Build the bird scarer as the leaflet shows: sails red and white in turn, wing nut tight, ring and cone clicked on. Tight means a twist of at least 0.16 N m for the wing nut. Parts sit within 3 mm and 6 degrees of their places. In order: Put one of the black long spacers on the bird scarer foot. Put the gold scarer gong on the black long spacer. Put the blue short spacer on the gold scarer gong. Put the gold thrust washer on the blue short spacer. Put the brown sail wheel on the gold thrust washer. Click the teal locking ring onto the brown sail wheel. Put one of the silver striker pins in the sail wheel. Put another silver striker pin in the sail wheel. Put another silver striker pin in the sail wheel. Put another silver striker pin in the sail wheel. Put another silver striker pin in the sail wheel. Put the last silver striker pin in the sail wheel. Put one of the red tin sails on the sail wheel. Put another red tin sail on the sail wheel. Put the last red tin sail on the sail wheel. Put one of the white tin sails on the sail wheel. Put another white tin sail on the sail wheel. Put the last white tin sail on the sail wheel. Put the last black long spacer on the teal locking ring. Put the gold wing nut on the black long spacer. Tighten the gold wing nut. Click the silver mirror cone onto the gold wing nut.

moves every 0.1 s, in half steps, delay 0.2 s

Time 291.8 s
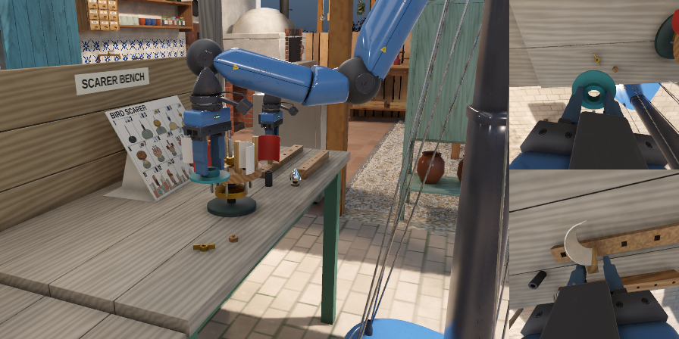C516 R513591655500600500540500592034e584521621 L474563486500600500560500580040e552518496

hold
hold
hold
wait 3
R501496502
R501492502
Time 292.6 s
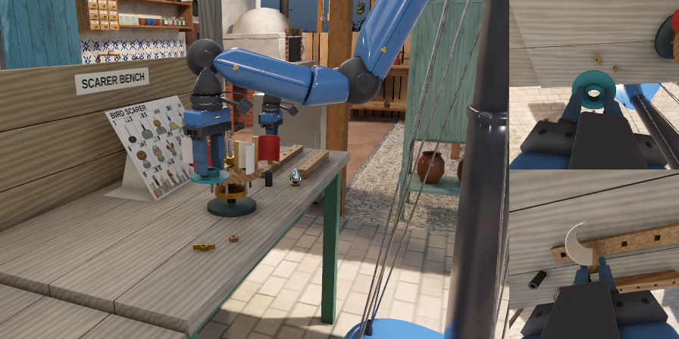C516 R513591655500600500540500592019e584521621 L474563486500600500560500580040e552518496

R500482500
R502472499
R502456499
R501444497
R498450487500510500500
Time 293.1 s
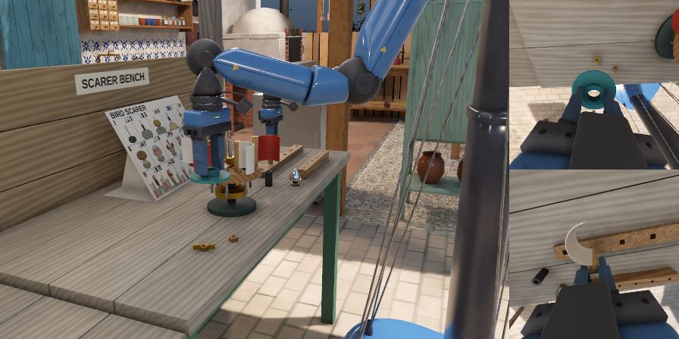C516 R513584655500600500540500592019e585521620 L474563486500600500560500580040e552518496

R498462477500522500500
R497476468500528500500
R497484463500532500500
R495486462500536500500
R496488459497536499500
